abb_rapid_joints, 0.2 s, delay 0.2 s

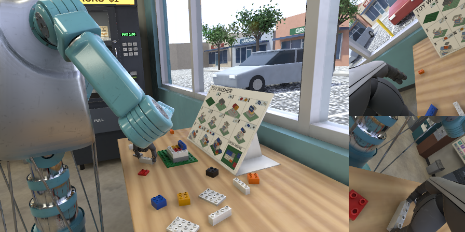R joints 21 39 -49 106 68 -63 -74, 325 -119 22, 15 5 -99, -32 95 0, 37, tips 15 11 124, 15 83 125, 6 44 71. L joints 18 -6 -27 137 -18 -115 15, 396 104 242, 0 0 -100, -100 0 0, 96, tips 15 12 123, 21 -106 124, 4 -106 125. Torso joints 318. Base. Camera -122 -809 385, 65 73 -24, 74 -67 -7
T_ROB_R: MoveAbsJ [21.2,39.0,-48.6,105.6,68.0,-62.7,-73.9], vmax, fine, tool0;
T_ROB_R: g_MoveTo 37.5;
T_ROB_R: Set_thumb [14.9,10.7,124.3];
T_ROB_R: Set_index [14.7,82.8,125.4];
T_ROB_R: Set_middle [6.1,43.7,71.2];
T_ROB_L: MoveAbsJ [18.3,-6.5,-27.1,137.0,-18.5,-115.2,14.5], vmax, fine, tool0;
T_ROB_L: g_MoveTo 96.0;
T_ROB_L: Set_thumb [15.2,12.0,123.1];
T_ROB_L: Set_index [21.2,-105.7,124.2];
T_ROB_L: Set_middle [4.1,-106.2,125.3];
Set_torso [318.3];
Set_base [0.0,0.0,0.0];

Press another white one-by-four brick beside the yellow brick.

T_ROB_R: MoveAbsJ [21.4,41.9,-46.1,114.2,67.1,-64.8,-64.1], vmax, fine, tool0;
T_ROB_R: g_MoveTo 23.0;
T_ROB_R: Set_thumb [16.8,43.2,118.3];
T_ROB_R: Set_index [18.6,49.8,118.4];
T_ROB_R: Set_middle [6.1,43.7,66.3];
Set_base [0.1,0.2,0.0];
